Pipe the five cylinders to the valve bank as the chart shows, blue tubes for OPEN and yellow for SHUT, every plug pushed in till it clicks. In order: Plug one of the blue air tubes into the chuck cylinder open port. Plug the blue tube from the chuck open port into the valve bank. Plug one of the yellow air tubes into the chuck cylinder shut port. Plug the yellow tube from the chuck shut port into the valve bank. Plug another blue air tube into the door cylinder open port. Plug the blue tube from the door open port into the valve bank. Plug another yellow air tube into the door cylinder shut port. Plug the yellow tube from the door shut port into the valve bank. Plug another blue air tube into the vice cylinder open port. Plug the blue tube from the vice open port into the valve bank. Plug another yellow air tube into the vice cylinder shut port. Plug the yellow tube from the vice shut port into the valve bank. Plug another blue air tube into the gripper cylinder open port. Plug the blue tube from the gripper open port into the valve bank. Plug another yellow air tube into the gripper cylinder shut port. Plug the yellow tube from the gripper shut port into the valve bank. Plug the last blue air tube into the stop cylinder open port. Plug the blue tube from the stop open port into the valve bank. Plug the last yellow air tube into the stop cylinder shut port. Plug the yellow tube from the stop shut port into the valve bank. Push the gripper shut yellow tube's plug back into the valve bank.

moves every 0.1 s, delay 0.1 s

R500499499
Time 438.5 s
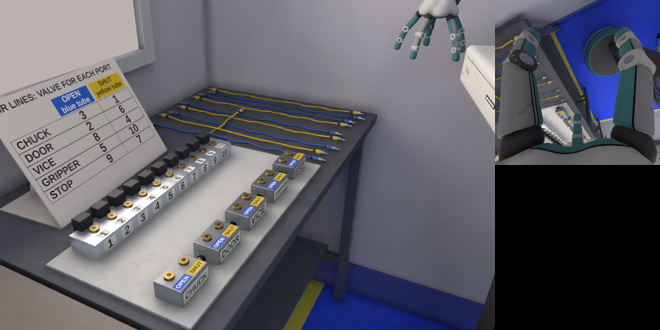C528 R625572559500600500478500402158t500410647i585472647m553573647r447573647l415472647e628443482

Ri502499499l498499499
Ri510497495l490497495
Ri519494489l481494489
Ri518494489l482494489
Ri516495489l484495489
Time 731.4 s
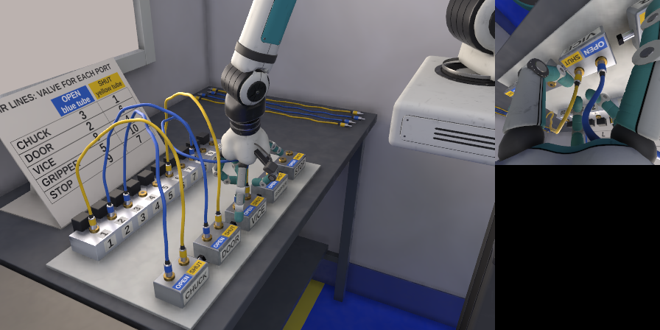C528 R496620460500597523409490540029t500477633i612463629m512518632r487518633l388464630e541468447

R502495501499500500500
R502490504496500501500
R504487508492500502500
R506486513488500502500
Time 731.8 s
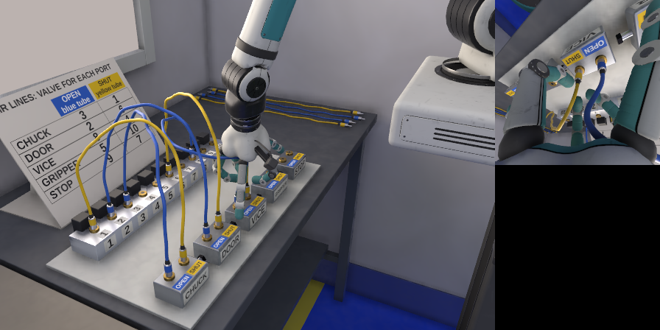C528 R496618460499598521409491541028t500478632i612463629m513518632r487518632l388463629e543466448

R507486516486501502500
R507486517486501502500
R509484520487500503500
R514476529487500503500
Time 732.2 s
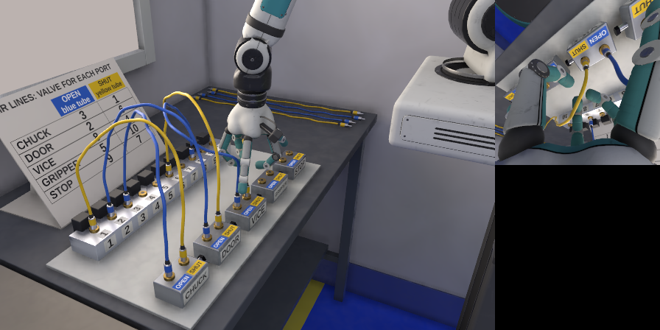C528 R499613466496600501410496543028t500478632i612463629m513518632r487518632l388463629e550460458

R520471539490503502500
R522471545498510500500r500499500
R522476545504519497500
R521487542505529495500
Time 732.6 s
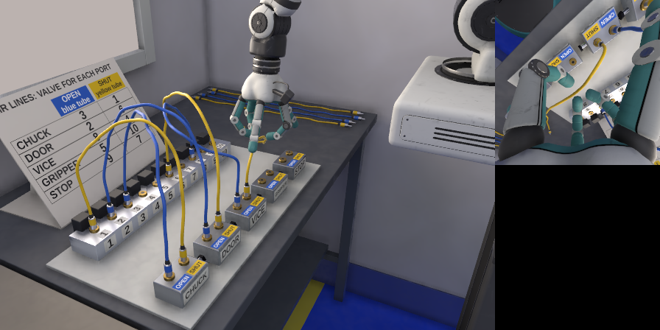C528 R506601482493599489413499550028t500478632i612463629m513518632r487518632l388463629e562454467

R519497541504537495500
R518506539503542496500
R518511536502545497500
R518512535501545498500
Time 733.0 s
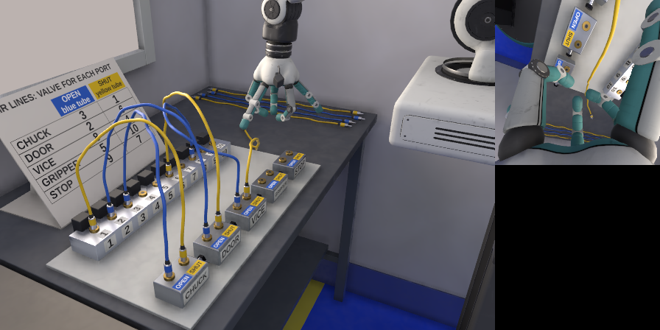C528 R514599500495600497451500587028t500478632i612463629m513518632r487517632l388463629e567453471

R518511536501545499500
R519512536501545499500
R519512535501545499500
R517511535500545499500
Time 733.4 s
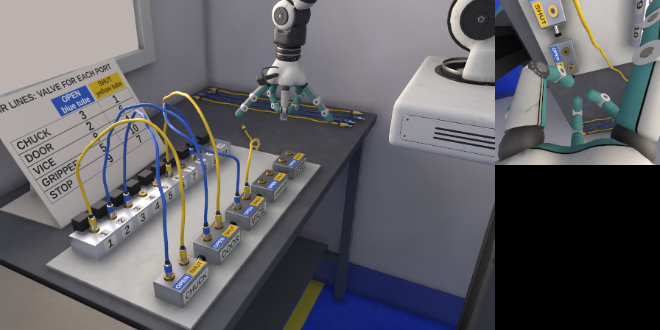C528 R522605516497600500519501598028t500478632i612463629m513518632r487517632l388463629e566457480

R517511535500545499500
R518512535500544499500
R518512535500544500500
R518511535500545500500
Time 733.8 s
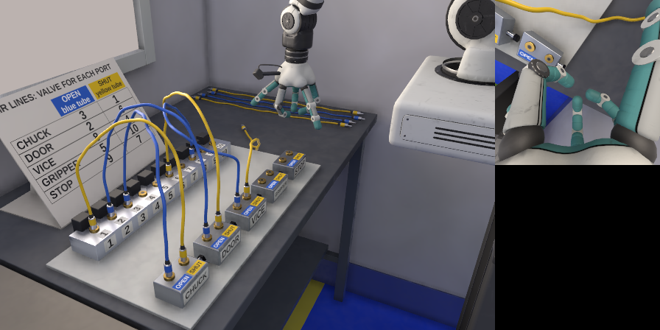C528 R529610532499600501577500564028t500478632i612463629m513518632r487517632l388463629e566462491

R518511535500545499500
R518512535500544499500
R517513534500541500500
R516517531500534500500
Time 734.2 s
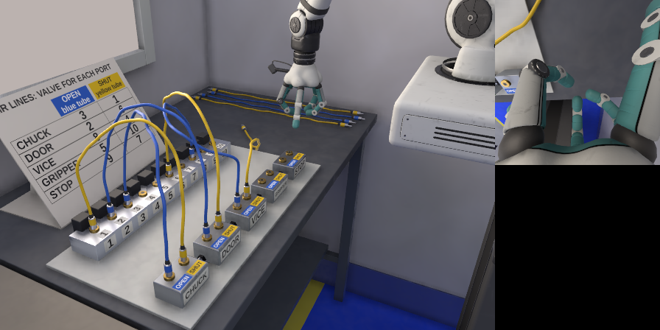C528 R537616548500600500600500500028t500478632i612463629m513518632r487517632l388463629e568468501

R515523528501524500500
R513528524501512500500
R510526518501504500500
R505514509
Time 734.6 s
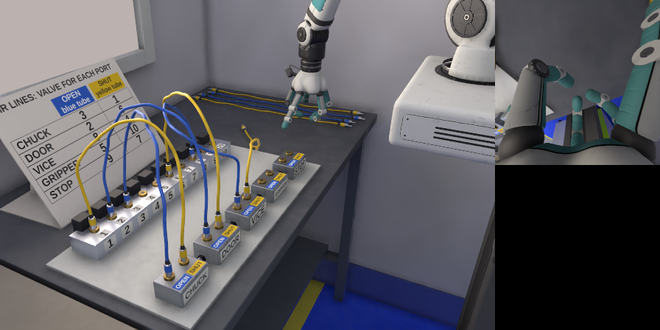C528 R543626561500600499593500463028t500478632i612463629m513518632r487517632l388463629e570478512

R502503502
hold
R500499499500500500500
R500499499
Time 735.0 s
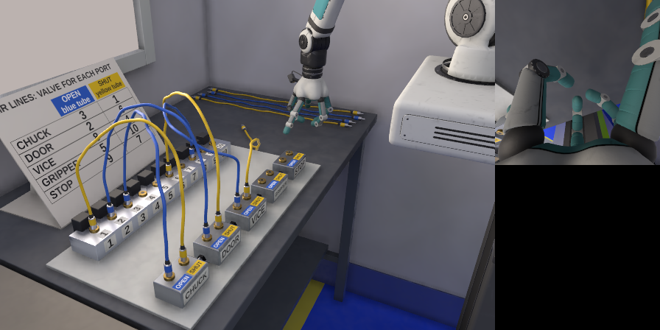C528 R544630564500600500592500462028t500478632i612463629m513518632r487517632l388463629e570482514

hold
hold
hold
R500498498
hold
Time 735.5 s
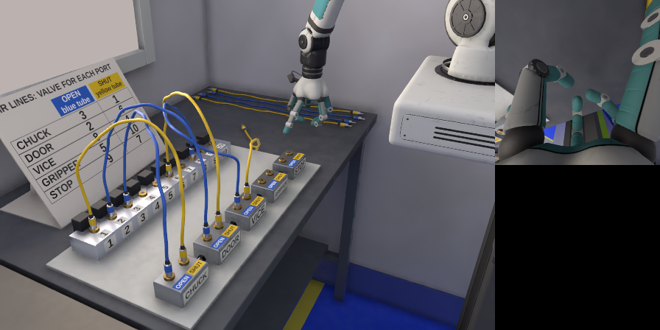C528 R544630564500600500592500462028t500478632i612463629m513518632r487517632l388463629e570482514

R500499498
hold
hold
R487492503500494500500
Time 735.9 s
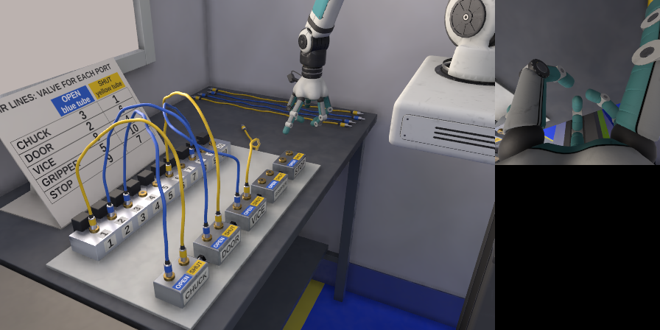C528 R544630563500600500592500462028t500478632i612463629m513518632r487517632l388463629e570481514

R472486507500487500500
R460489510500481500500
R453495511500477500500
R450497513500476500500
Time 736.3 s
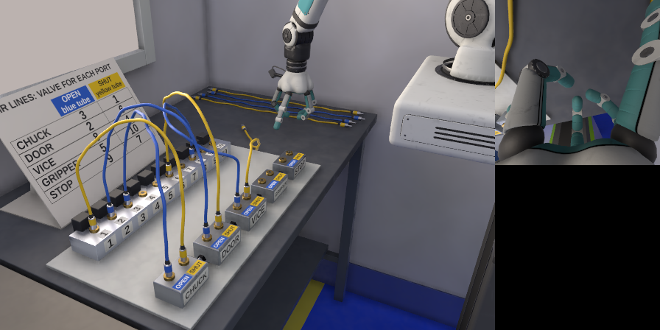C528 R530626567500600500599500483028t500478632i612463629m513518632r487517632l388463629e565483513

R450498513500476501500
R451499512500478501500
R454502512500480501500
R459508510500486501500
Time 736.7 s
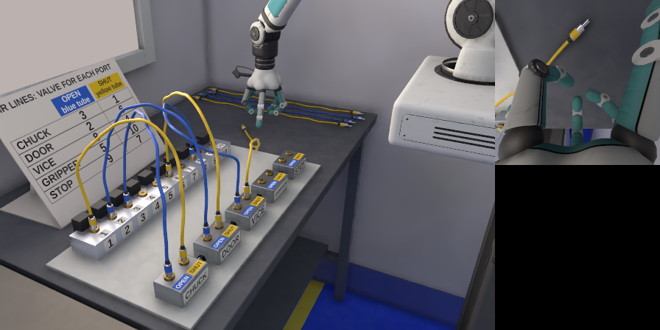C528 R508626573500600499598500519028t500478632i612463629m513518632r487517632l388463629e555493513

R467513508501492501500
R482509505
R495502501
R500498500500500501500
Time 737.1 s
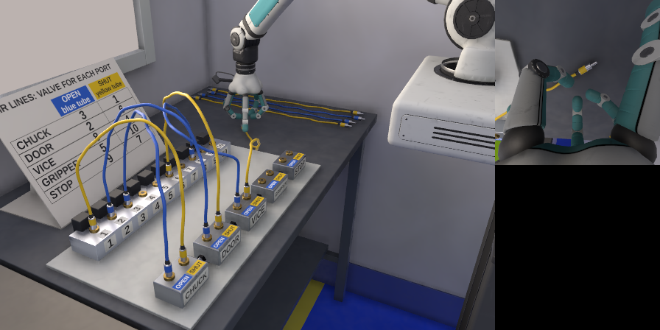C528 R496630576500600500596500529028t500478632i612463629m513518632r487517632l388463629e549505514

R501499499
hold
hold
R501514497501501500500
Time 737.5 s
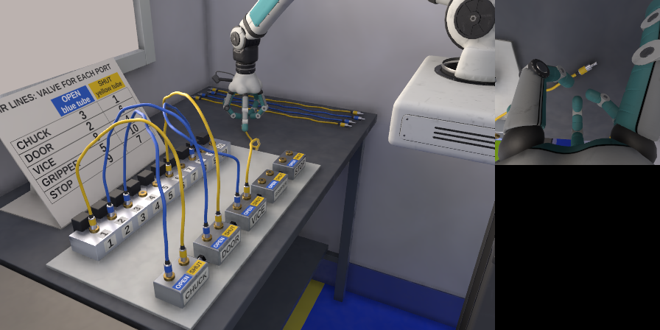C528 R496630576500600500596501530028t500478632i612463629m513518632r487517632l388463629e549506514

R502527495501503499500
R502526495
R501518498500502500500
R501512499
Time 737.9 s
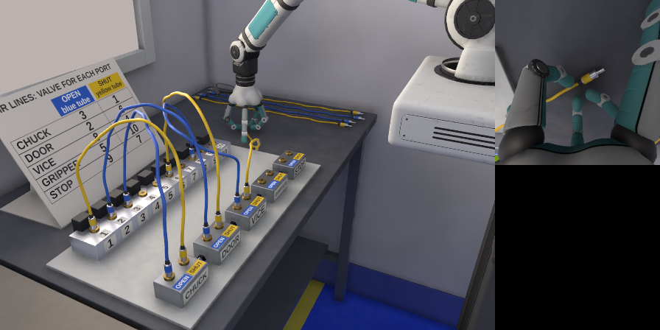C528 R496640574501600500596499527028t500478632i612463629m513518632r487517632l388463629e547511514

R501508499
R501504499
Rl501500501
R501502499r500501500
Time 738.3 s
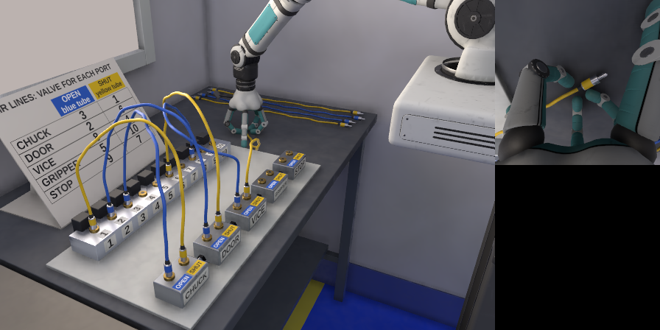C528 R496643574500600500597500526027t500478632i612463629m513518632r487517632l386463628e547515515

hold
Rm501500501
Rt500499501r500501501l502500502
Rt500501501m500499501r501500501
Rt500504501m498496501r503497501l501500501
Rr503496500
Rt500504500m497496500r503496500
